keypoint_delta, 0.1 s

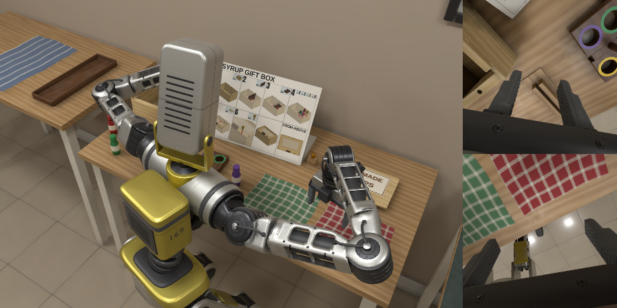R 273 959 815, 0 100 0, 68 0 -73, 110. L -158 993 1315, 0 100 0, 13 0 -99, 47. Base. Camera 1150, 0 67 74, 100 0 0

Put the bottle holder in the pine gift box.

R500500500 L517500464491500499511500500 B500500500
